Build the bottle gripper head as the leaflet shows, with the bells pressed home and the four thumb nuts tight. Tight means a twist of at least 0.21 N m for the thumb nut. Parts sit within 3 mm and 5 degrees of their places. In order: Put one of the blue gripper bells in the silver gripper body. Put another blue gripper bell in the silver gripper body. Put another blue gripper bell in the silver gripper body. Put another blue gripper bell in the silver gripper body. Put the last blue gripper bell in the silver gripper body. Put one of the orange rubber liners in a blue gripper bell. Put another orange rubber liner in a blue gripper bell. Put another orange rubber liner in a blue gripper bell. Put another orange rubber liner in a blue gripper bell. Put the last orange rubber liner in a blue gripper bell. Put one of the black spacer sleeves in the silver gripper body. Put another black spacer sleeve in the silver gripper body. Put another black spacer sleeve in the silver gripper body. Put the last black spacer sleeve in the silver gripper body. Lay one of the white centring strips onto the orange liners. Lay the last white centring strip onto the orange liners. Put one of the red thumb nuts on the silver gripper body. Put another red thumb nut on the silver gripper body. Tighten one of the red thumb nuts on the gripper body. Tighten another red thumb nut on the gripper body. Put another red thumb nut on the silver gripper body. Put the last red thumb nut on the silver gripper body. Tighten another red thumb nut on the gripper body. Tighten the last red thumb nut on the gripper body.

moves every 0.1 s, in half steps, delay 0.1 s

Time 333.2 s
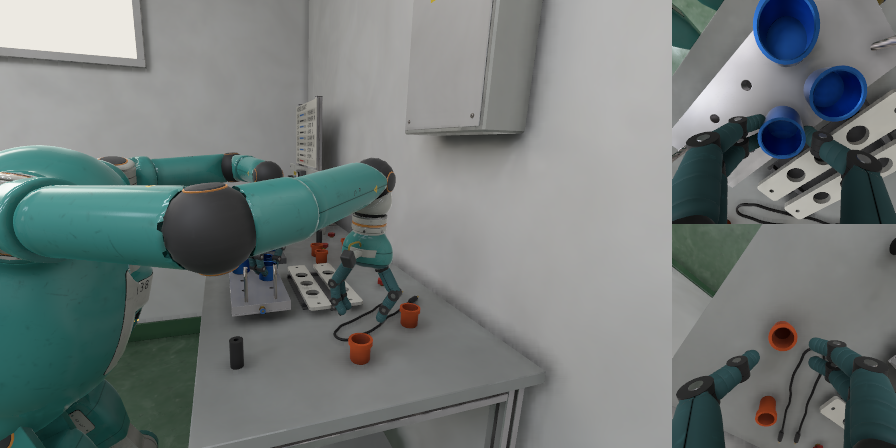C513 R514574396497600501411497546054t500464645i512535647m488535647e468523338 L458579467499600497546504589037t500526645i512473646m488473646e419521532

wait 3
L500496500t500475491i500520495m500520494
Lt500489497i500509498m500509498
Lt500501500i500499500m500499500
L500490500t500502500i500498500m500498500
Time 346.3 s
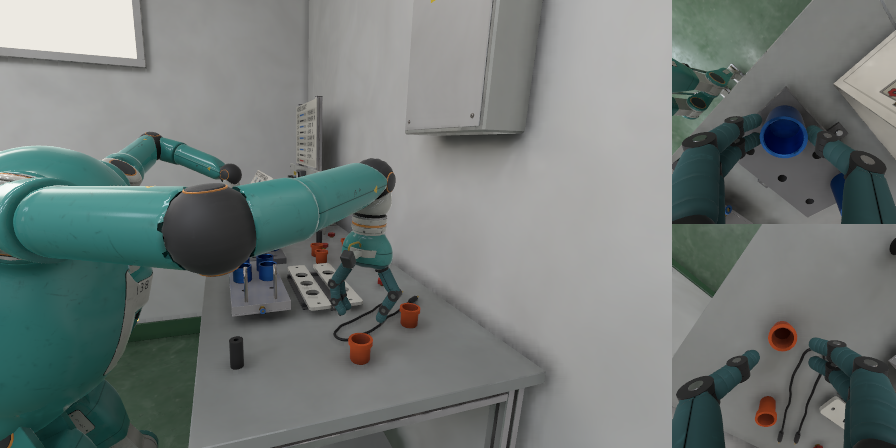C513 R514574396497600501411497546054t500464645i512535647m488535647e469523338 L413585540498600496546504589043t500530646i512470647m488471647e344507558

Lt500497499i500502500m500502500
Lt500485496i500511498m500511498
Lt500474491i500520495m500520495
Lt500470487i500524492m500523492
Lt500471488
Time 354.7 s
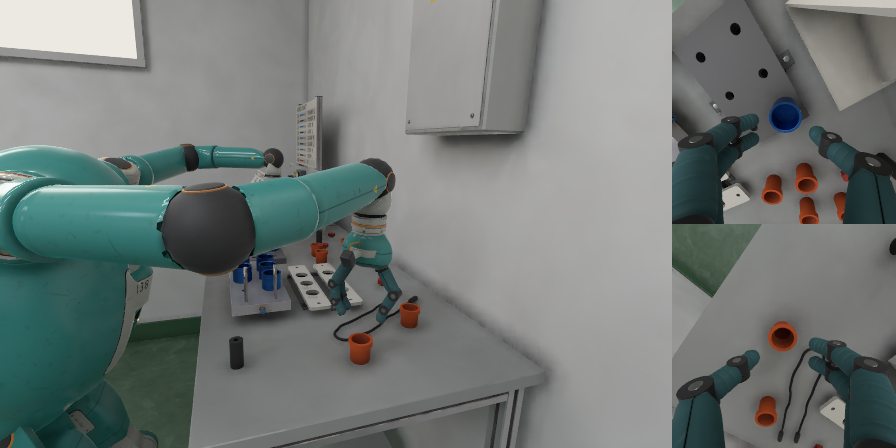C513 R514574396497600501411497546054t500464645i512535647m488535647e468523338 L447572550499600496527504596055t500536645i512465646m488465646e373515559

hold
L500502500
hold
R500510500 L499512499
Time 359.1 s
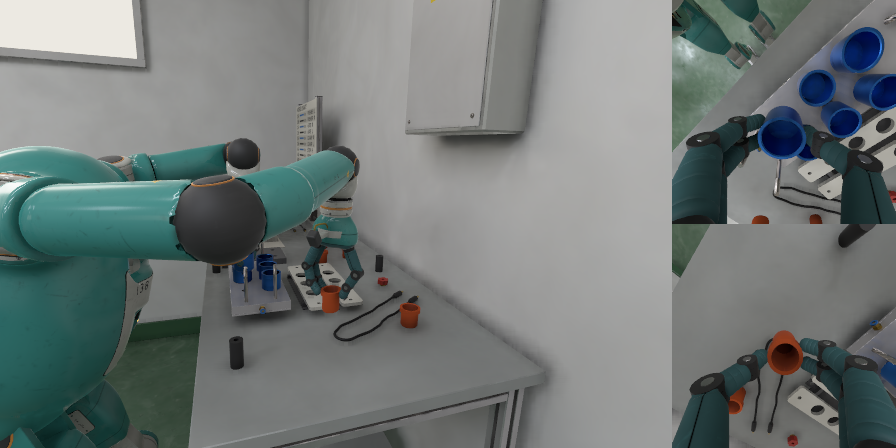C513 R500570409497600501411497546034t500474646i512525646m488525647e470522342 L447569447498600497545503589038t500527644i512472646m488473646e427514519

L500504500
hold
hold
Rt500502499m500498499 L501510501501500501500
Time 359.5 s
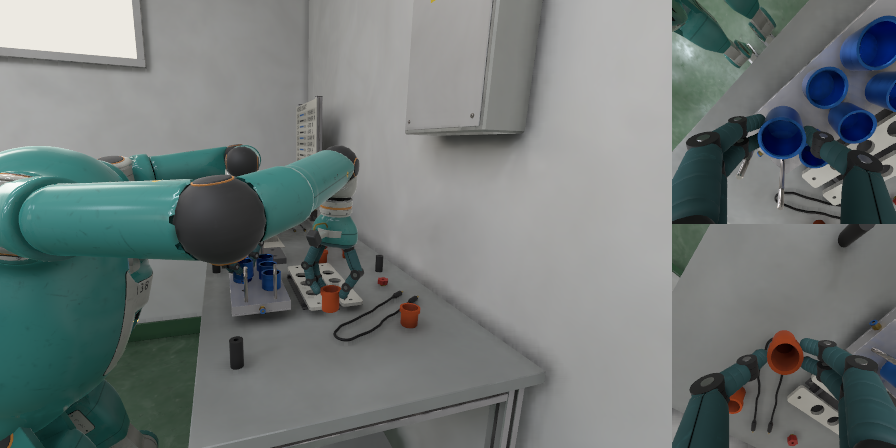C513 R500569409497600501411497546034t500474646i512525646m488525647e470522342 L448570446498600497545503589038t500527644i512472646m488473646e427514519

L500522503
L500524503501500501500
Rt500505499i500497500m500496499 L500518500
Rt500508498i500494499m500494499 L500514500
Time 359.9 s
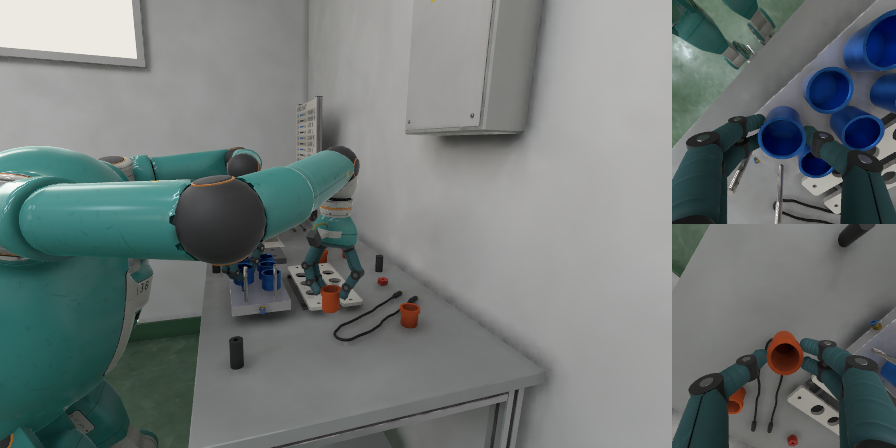C513 R500570409497600501411497546034t500474646i512525646m488525647e470522342 L448574447497600498545503589038t500527644i512472646m488473646e428517519

Rt500509497m500493498 L500514500
Rt500508498 L500508500
Rt500506499i500496499m500495499
Rt500504499i500497499m500497499
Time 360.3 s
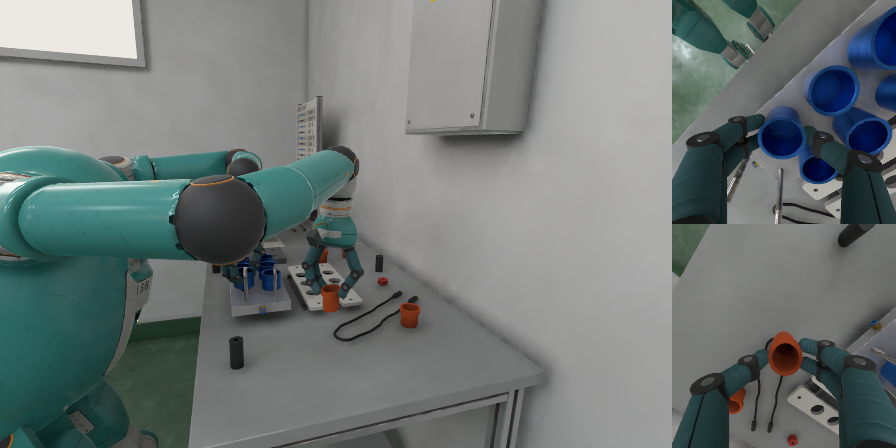C513 R500569409497600501411497546031t500476645i512524647m488524646e470522342 L448576447497600498545503589038t500527644i512472646m488473646e428518519

Rt500502500i500498500
Rt500501500i500499500m500498500 L499506501
Rm500499500 L499514501
Rt500501499 L499524501e501506499
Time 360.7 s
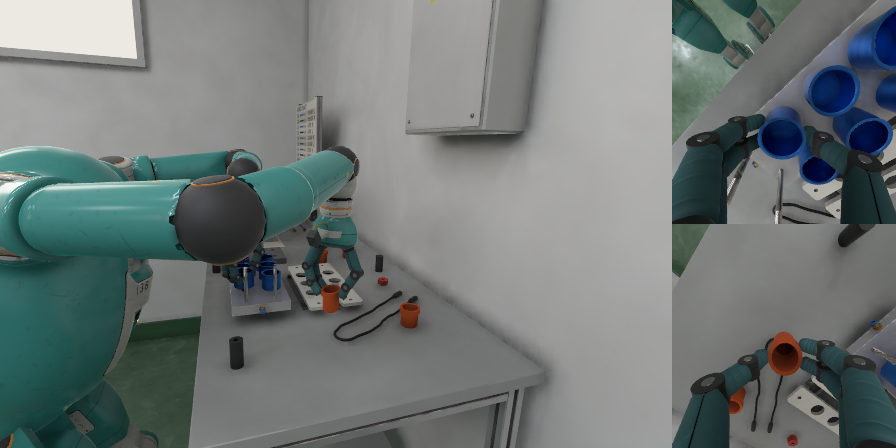C513 R500570409497600501411497546032t500475646i512524647m488525646e470522342 L448577447497600498545503589038t500527644i512472646m488473646e428518519

Ri500499500 L499530499
Rm500499500 L497532500
L499528501
Rt500504499i500498499m500497499 L499522501
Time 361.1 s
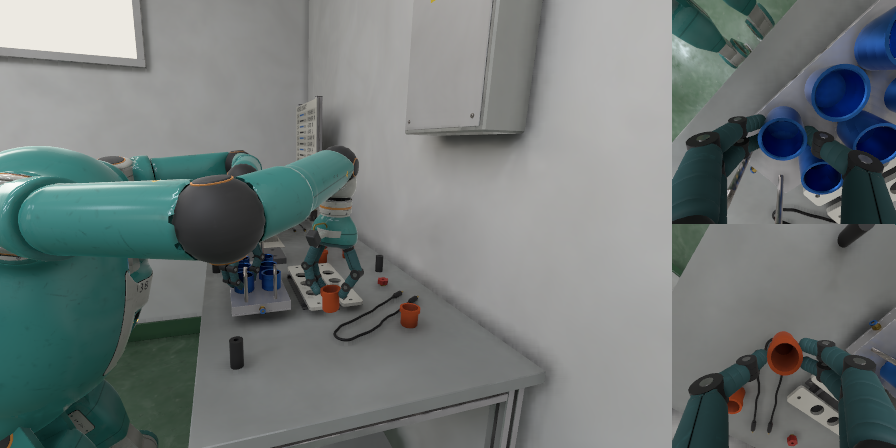C513 R500569409497600501411497546034t500474645i512525647m488525647e470522342 L448580447498600498545503589037t500527644i512473645m488474645e428519519

Rt500505499i500497499m500496499 L499514501
Rt500506499 L499506501
Ri500496499m500496499 L499500501
L499494501
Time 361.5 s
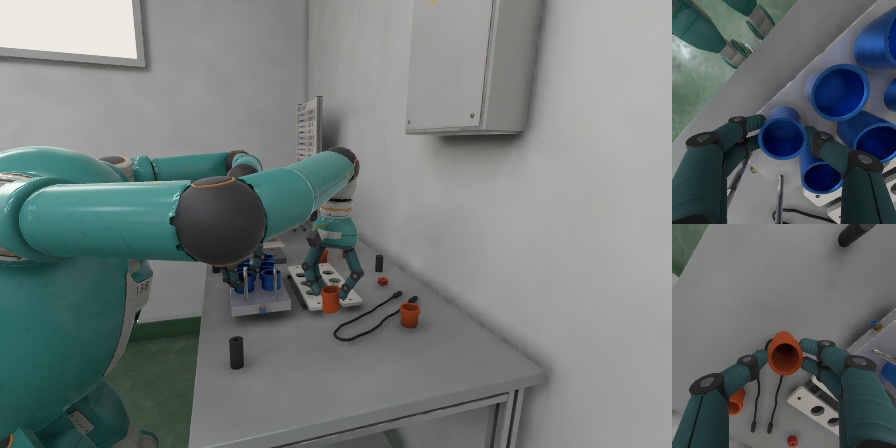C513 R500570409497600501411497546032t500475645i512524647m488525647e470522342 L448579447497600498545503589037t500527644i512473646m488474645e428519519

Rt500504499i500497499 L499494501
Rt500502499i500498499m500497499
Rm500498500
Rt500501500i500499500
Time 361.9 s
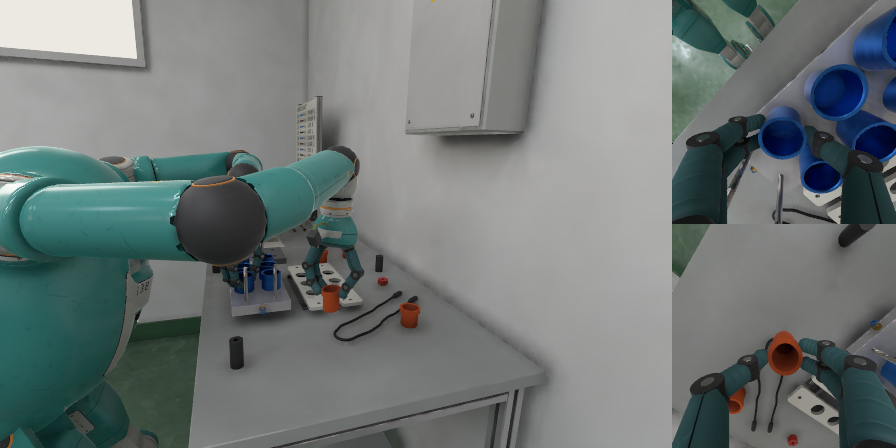C513 R500569409497600501411497546032t500475645i512524646m488524646e470522342 L448579447497600498545503589038t500527645i512473646m488474646e428519519

Rt500503500 L500500500
Rt500503499i500498500m500497499
hold
hold
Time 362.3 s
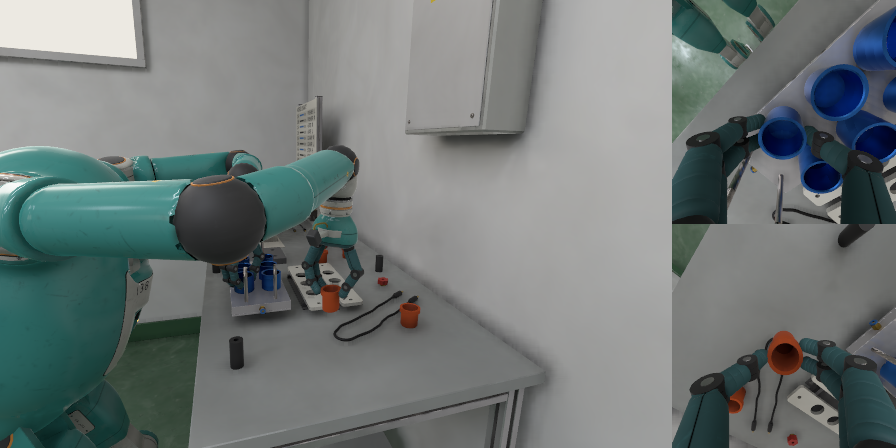C513 R500569409497600501411497546033t500475646i512525647m488525647e470522342 L448579447497600498545503589038t500527645i512473646m488474645e428519519

L499496501t500475491i500520494m500519495
Rt500505499i500497499 L499496501500502500500t500489497i500509498m500508498
Rt500506499i500496499m500496499 Lt500501500i500499500m500499500
R496496504 L500490500t500502500i500498500m500498500
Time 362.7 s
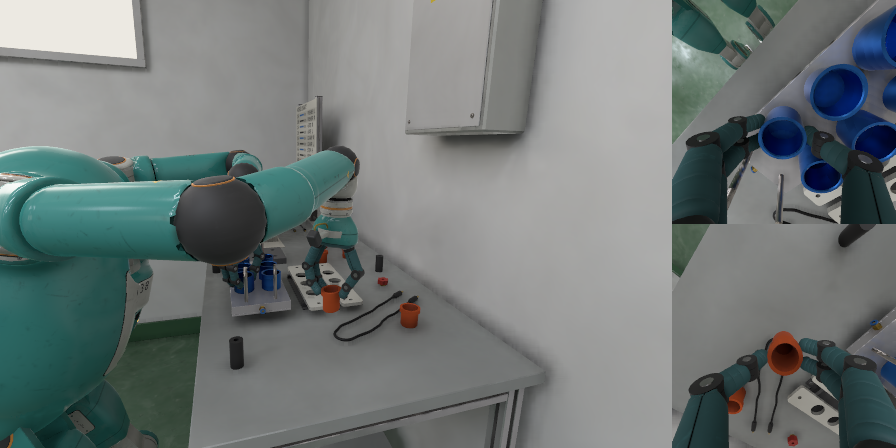C513 R500570409497600501411497546032t500475645i512524647m488525646e470522342 L448579447497600498546503589039t500528645i512472646m488473646e428519519

R480484523 L500466503t500503500i500497500m500497500
R464468543t500504499i500497499 L504442507500498500500t500500499i500500499m500500499
R449456560t500502499i500498499m500497499 L514442528t500503500i500497500m500497500
R441452569m500498500 L524456548t500504500i500496500m500495500
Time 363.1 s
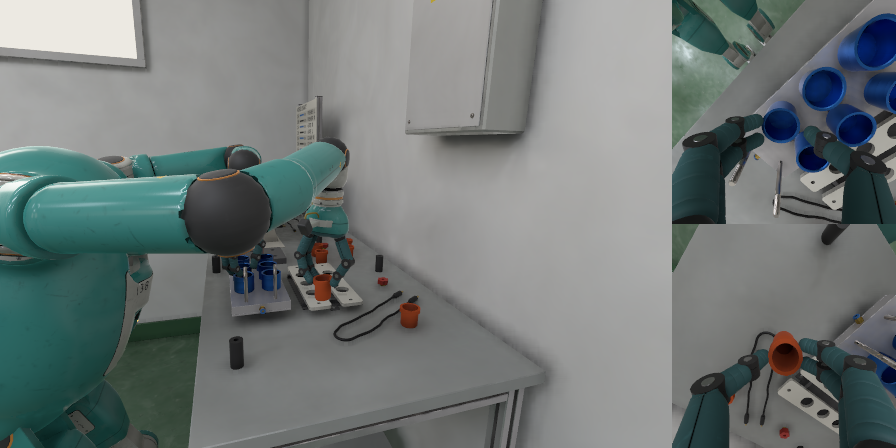C513 R494565416497600501411497546031t500476645i512524646m488524646e471520345 L448570448497600498546503589043t500530644i512470646m488471645e427515520

R441450572t500501500i500499500 L537478571t500505501i500496501m500495501
R439448573t500503499i500498500e505456560 L546492587
R437454573t500505499i500497500m500496499e501446561 L547498595
R435466574e499460565 L547500595
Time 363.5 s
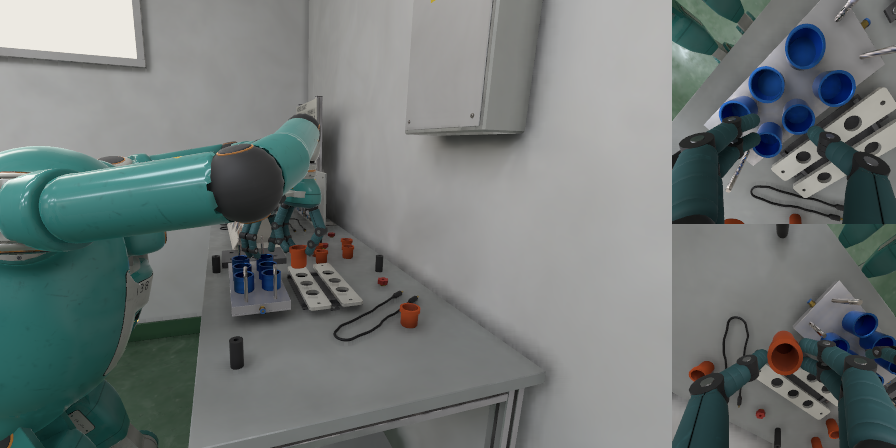C513 R479552433498600501411497546033t500475645i512524647m488525647e472510360 L458565467497600497545504589053t500535645i512466647m488466646e419513531

R435496574t500504499e502488568 L549504593t500501500m500499500
R439522573i500498499m500497499e502504565 L550504595
R453544556t500502499 L550512595
R468546539t500502500i500499500m500498500 L549514593
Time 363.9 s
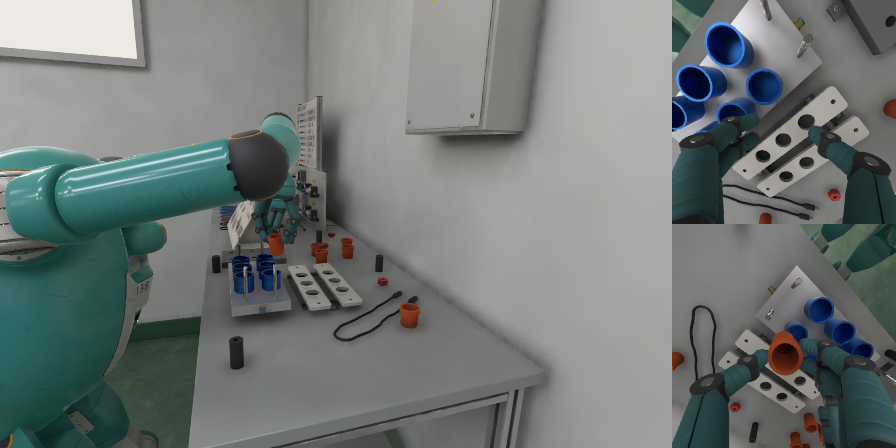C513 R466556448498600501411497546032t500475645i512524646m488524646e473510374 L469567489497600497545504589054t500536645i512465647m488465646e413515538

R483530518i500499500 L547518592
R496510504t500504499i500498499m500497499 L547520592
Ri500497499m500497499 L549518593
Rt500503499i500498499 L547520592
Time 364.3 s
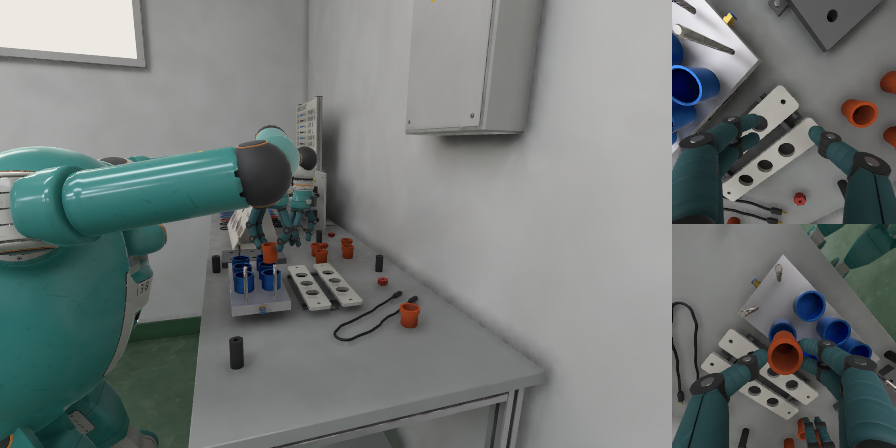C513 R463560451497600501411497546033t500475646i512524646m488525647e473512377 L478570507497600497545504589054t500536645i512465647m488465646e412517540

R500500500m500498500 L547520592
Ri500498500 L546518590
Rt500504499m500497499 L541516579
Ri500497500m500496499 L532514560
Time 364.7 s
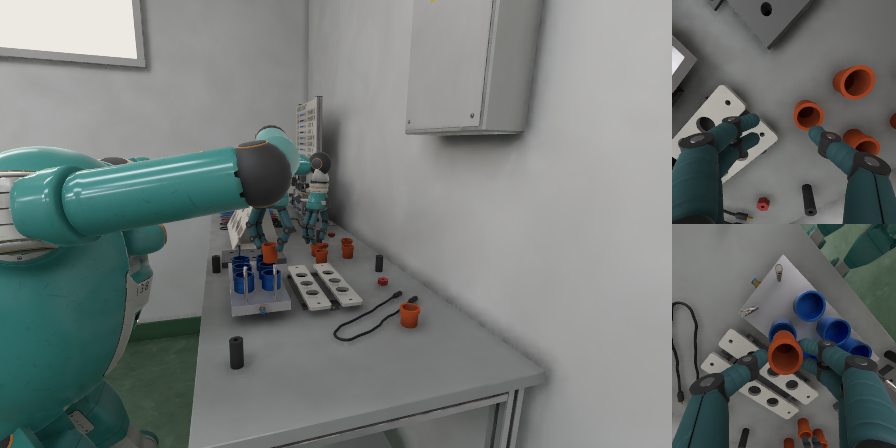C513 R463560451497600501411497546033t500475645i512525646m488525647e473512377 L488574527497600496545505589054t500536645i512465647m488465646e414520538

L517506531
Rt500503499i500498499m500497499 L505500509
hold
Rt500502500i500499500m500498500
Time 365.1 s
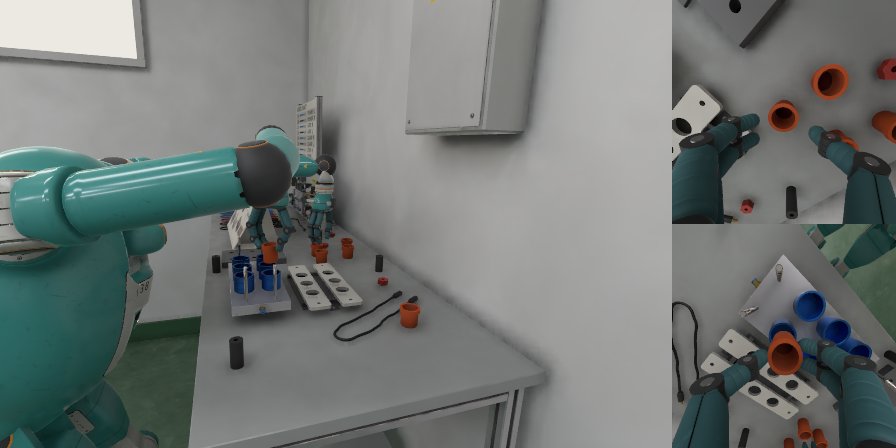C513 R463560451497600501411497546033t500475645i512524646m488524646e473512377 L491576533498600496545504589054t500536645i512465647m488465646e418522534

Rt500503500i500498500
Rt500505499i500497500m500497500
R501506499t500504499i500497499m500497499 L501508499
R501518499t500503499i500498499 L501522499
R503528500t500502499m500498499 L500532497
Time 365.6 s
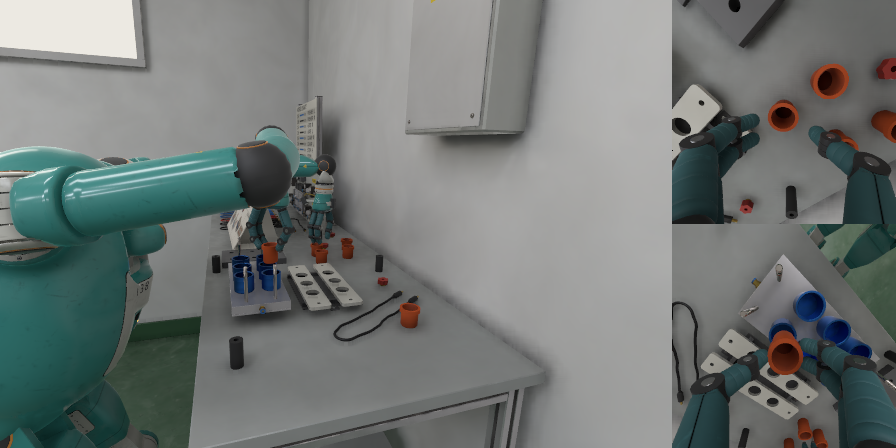C513 R463560451497600501411497546033t500475646i512525647m488525647e473513376 L491576533498600497545504589054t500536645i512465647m488465646e418522534

R503530500i500499500 L502534496
R500532500t500502499 L502534496
R500532500t500503499m500497499 L499536499
R500532500t500505499i500497499m500496499 L500528500
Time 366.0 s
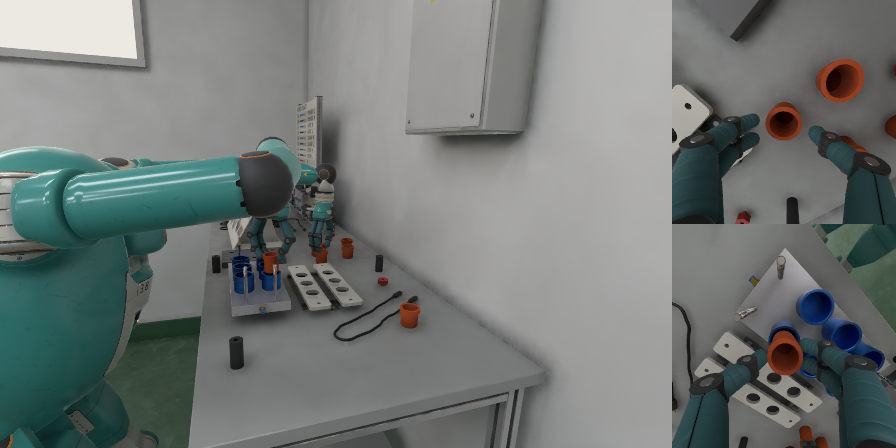C513 R464567451497600501411497546033t500475645i512525647m488525647e474516376 L491583532498600497545504589054t500536645i512465647m488465646e418525535

R499532501t500506499i500495499m500495499 L500514500
R500524500 L500502500500502500500t500492500i500508500m500508500
Lt500497500i500502500m500502500
R500502500i500497499m500496499 Lt500487497i500510498m500509498
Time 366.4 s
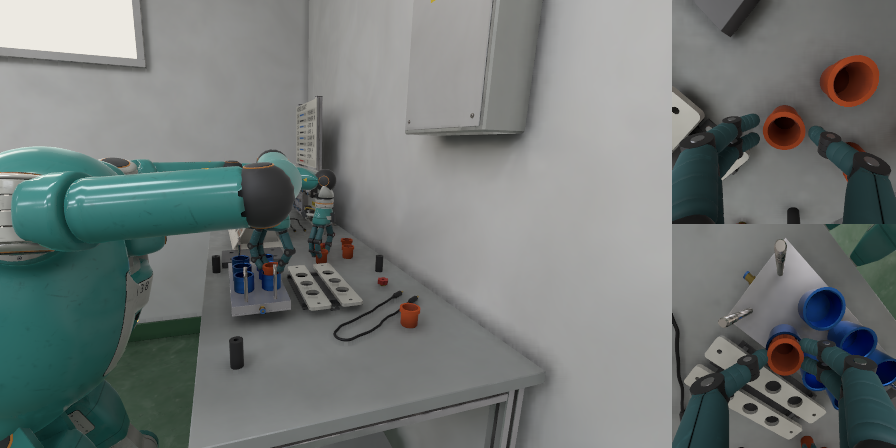C513 R464573451497600501411497546033t500475646i512524647m488525646e474520376 L491587532498600497546504589048t500533645i512469647m488468646e418527535

Rt500504498m500497499 Lt500495500i500505500m500505500
Rt500504499i500498500
Ri500496499 Lt500501501i500500501m500499501
Rt500509498i500494499m500493499 Lt500488497i500508498m500507499
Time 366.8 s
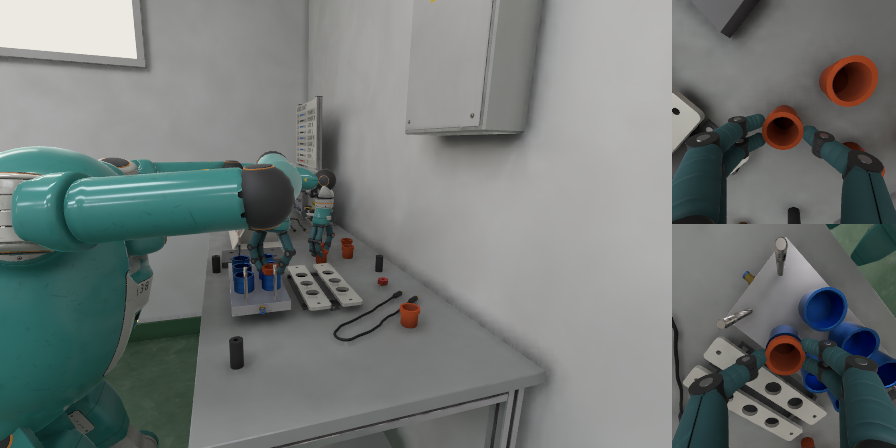C513 R464573451497600501411497546036t500473646i512526647m488526647e474520376 L491587532498600497546504589039t500528645i512472647m488473646e418527535

Rt500513496i500491498m500490498 Lt500477492i500517495m500515496
Rt500514496i500490498 Lt500472488i500522492m500521493
R500500500t500507498i500495499m500495499 Lt500477490i500520493m500518494
Rt500499500i500499500m500500499 Lt500481493i500519495m500517495
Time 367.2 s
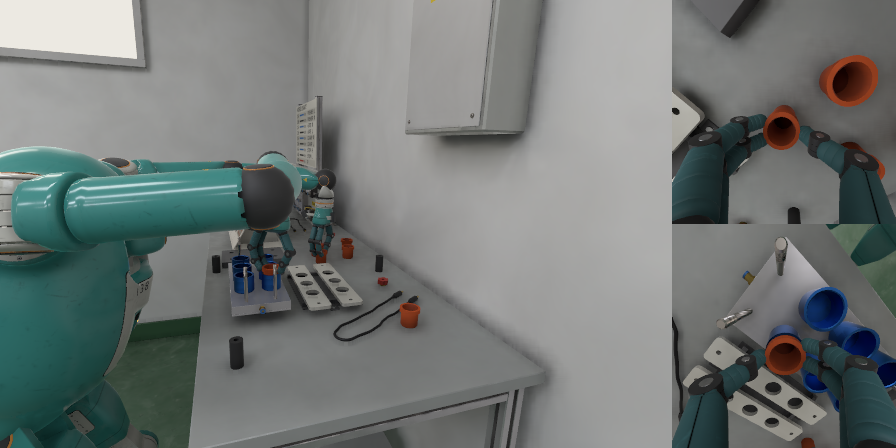C513 R464573451497600501411497546036t500473646i512526647m488527647e474520376 L491587532498600497546504589029t500521644i512475646m488476646e418527535

Rt500498500i500501500m500501500 Lt500488496i500512497m500511497
Rt500497500i500503500m500503500 Lt500493499i500508499m500507499
Rt500497500i500504500m500504500 Lt500496500i500504500m500503500
Rt500495500i500505500m500505500 Lt500498500i500502500m500501500
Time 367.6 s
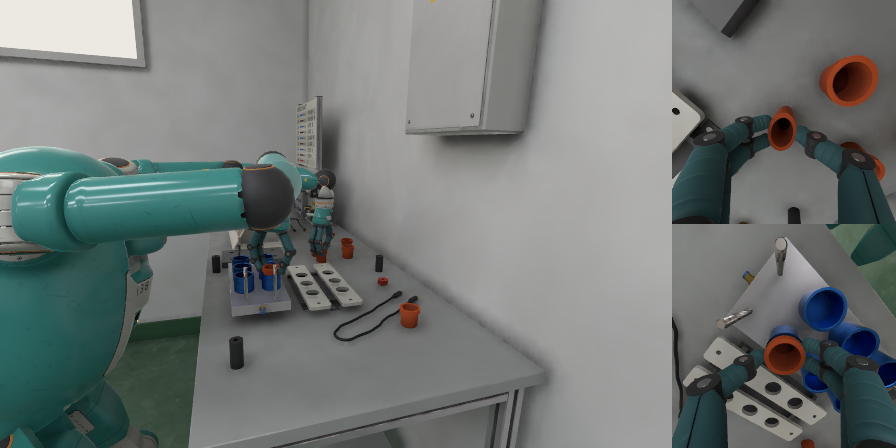C513 R464573451497600501411497546041t500470646i512528647m488528647e474520376 L491587532498600497546504589023t500519643i512479645m488480645e418527535

R501486499t500497500m500503500 L496486496t500499500i500501500m500499500
R507462496m500501500 L489460488t500500499i500500499
R525454491t500497500i500503500m500503500 L478442469t500501500m500499500
R549466486e498478486 L460444447i500499500m500499500
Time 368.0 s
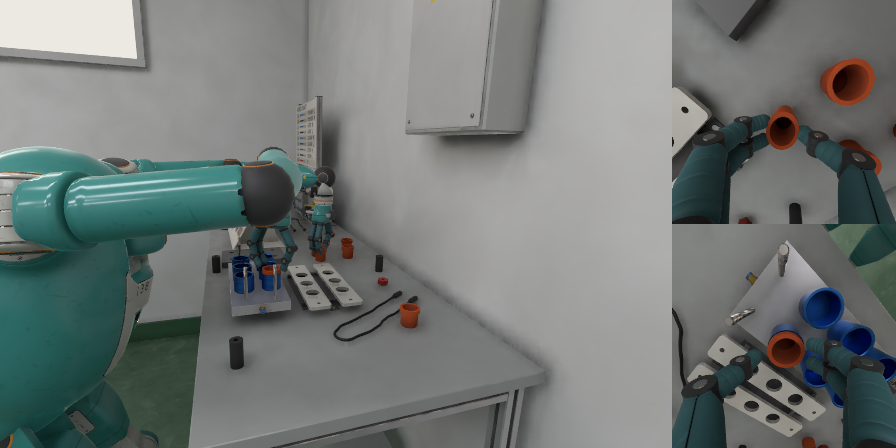C513 R465570450497600501411497546049t500467646i512532647m488532647e474518376 L490583531498600497546504589028t500522645i512477646m488477646e417525536

R571486477e500490479 L447450432499498501500
R585508472e501506477 L443452425t500498499i500501500m500501500
R589530471e502518482 L442456423t500496499i500504499m500503500
R586544474 L440458422t500495499
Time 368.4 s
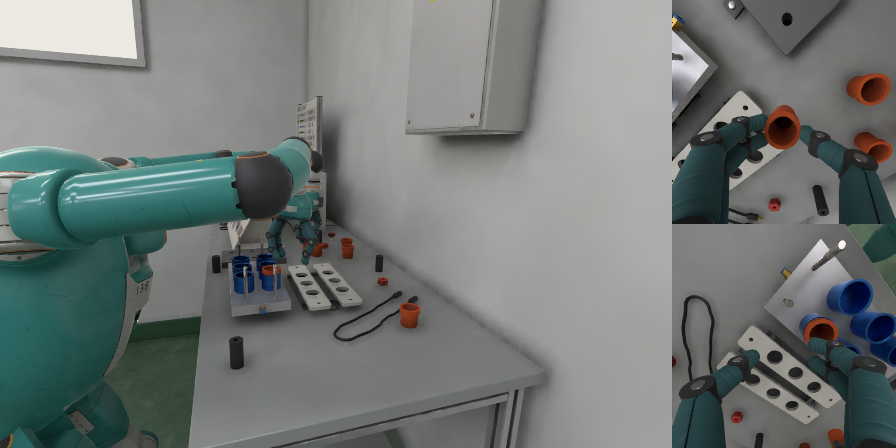C513 R479566446497600501411497546054t500464646i512534647m488535647e474517371 L480571517498600497545504589032t500524645i512475646m488476646e410519541

R578546476 L440460422t500494499i500505499m500504499
R562542479 L438460422
R540528488499500499500 L438464419497500500500t500495498m500503499
R517512495 L438472419t500497499i500504499m500501500e499476496
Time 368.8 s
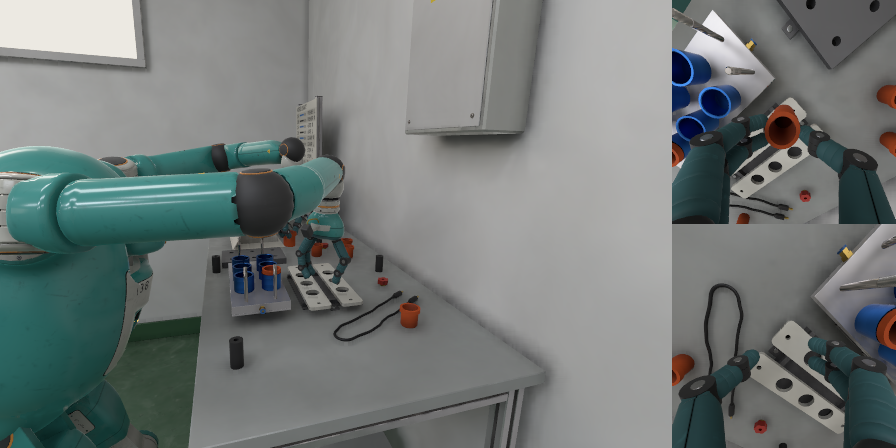C513 R496575441497600501411496546054t500464646i512534647m488535647e474522369 L466563500498600497545503589031t500524645i512475646m488477646e407514543

L443488428t500498499i500503499
L455510441t500499500i500502500
L470516460m500501500
L487510482t500497499
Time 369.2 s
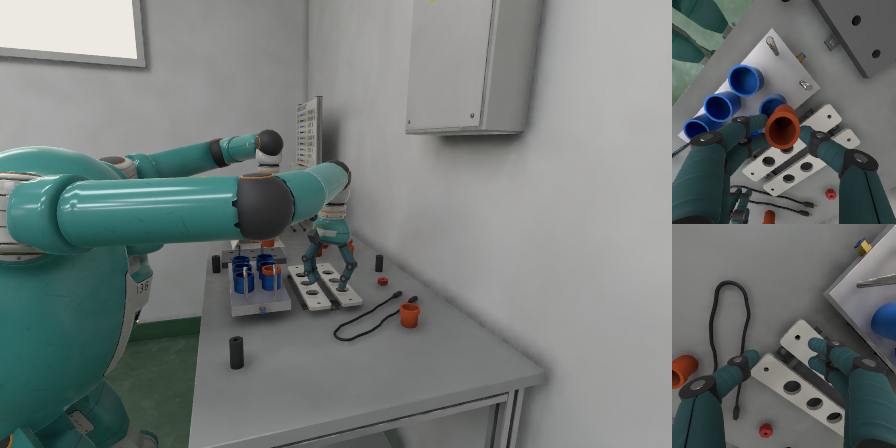C513 R498577440497600501411497546054t500464646i512534647m488535647e474523370 L454560484498600497545503589032t500524645i512475646m488476646e407511542

Li500503499
Lt500496499i500504499
hold
L503506500t500496499i500505499m500502499
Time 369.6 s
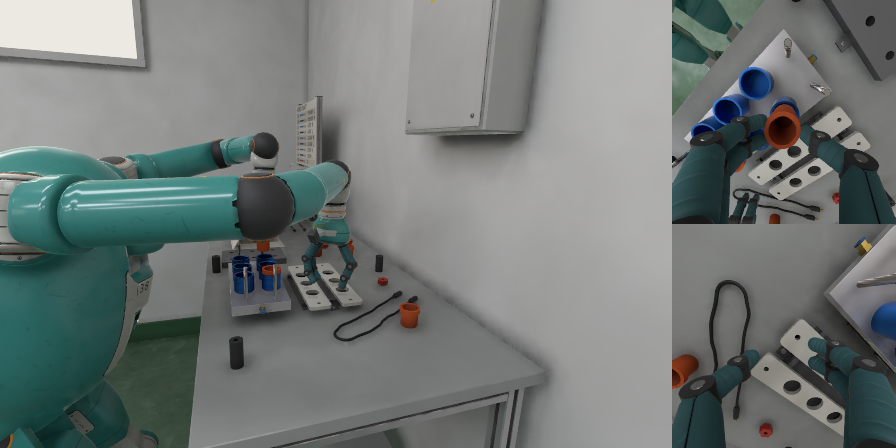C513 R498577440497600501411497546054t500464646i512534647m488535647e474523370 L453561482498600496545504589032t500524645i512474647m488476647e408511542

L506516497
L507526496
L503532497i500504499m500502500
L500534500
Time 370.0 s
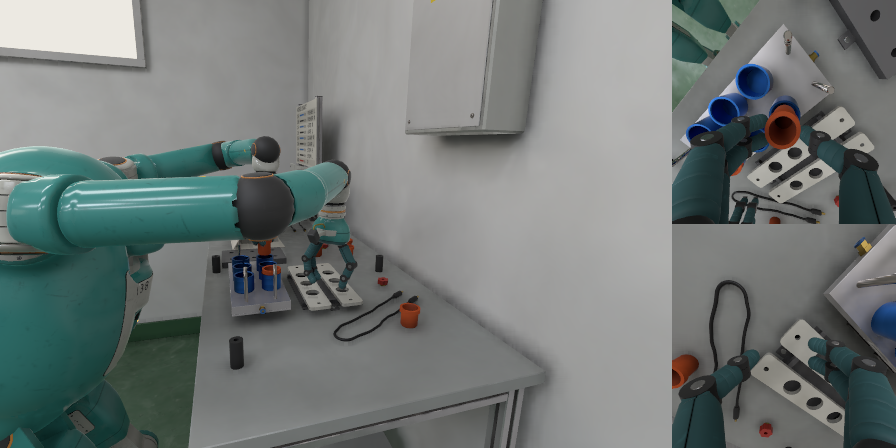C513 R498577440497600501411497546054t500464646i512534647m488535647e474523370 L454565481498600496545504589032t500524645i512475647m488476646e409513542

L496536501t500495499
L497528500
L500512500t500496499
Lt500497499
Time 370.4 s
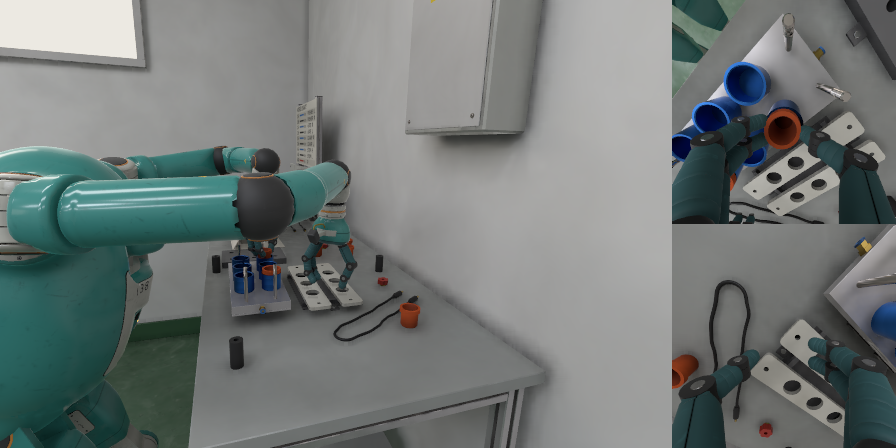C513 R498577440497600501411497546054t500464646i512534647m488535647e474523370 L453572481498600496545504589032t500524645i512474647m488476647e409517542

L499500501i500504499m500501499
Lt500495499
Lt500497500i500502500m500501500
L500502500500502500500t500499500i500501500m500501500
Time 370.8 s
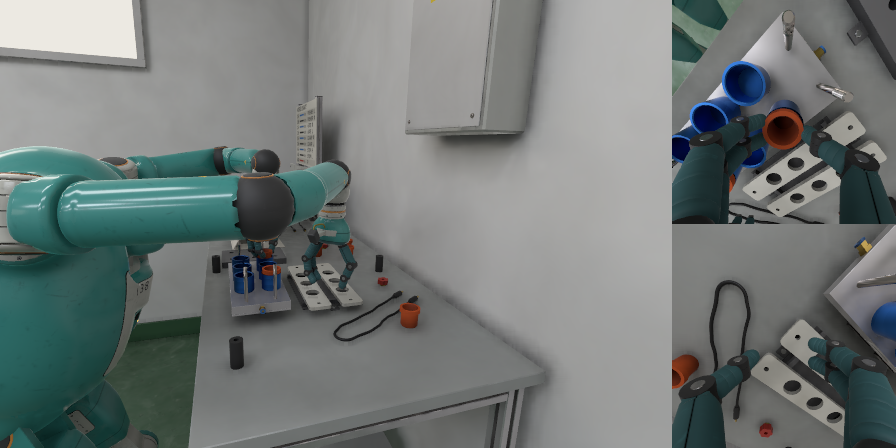C513 R498577440497600501411497546054t500464646i512534647m488535647e474523370 L453572482498600496545504589035t500526646i512473647m488475646e409517542

Lt500500499i500499500m500499501
L500500500500500500500t500501499i500498499m500498500
Lt500502500i500497500m500497500
Lt500505500i500495500m500494500
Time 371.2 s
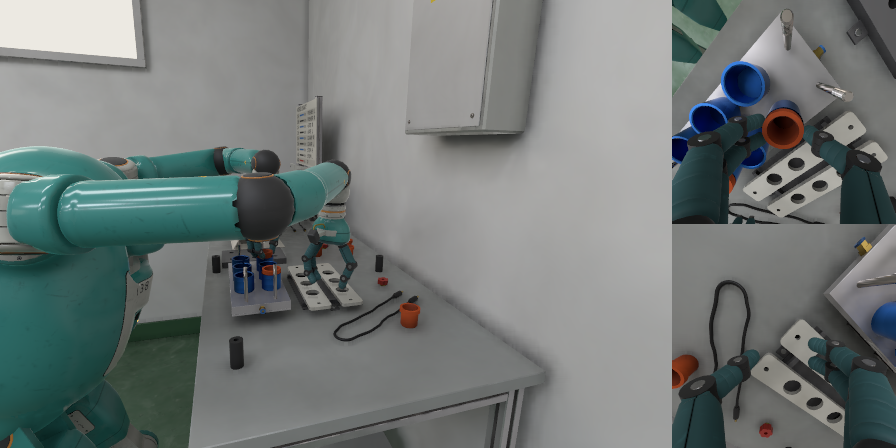C513 R498577440497600501411497546054t500464646i512534647m488535647e474523370 L453572482498600496546504589040t500529646i512471647m488473647e409517542

L500486503t500505500i500496500m500495500
L502460509t500503500i500499500
L514452528t500504500i500497500m500496500
L528466555i500498500
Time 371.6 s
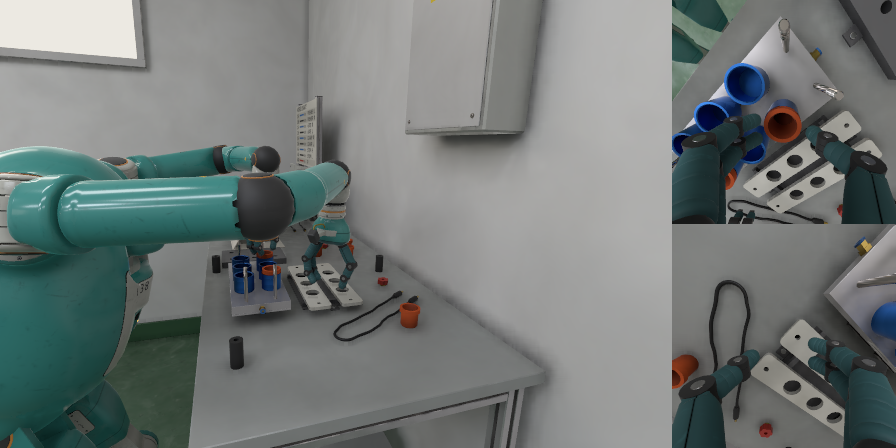C513 R498577440497600501411497546054t500464646i512534647m488535647e474523370 L454568482498600496546504589049t500533646i512467647m488468647e408515542

L538484579
L542498591
L546506596
L546514596
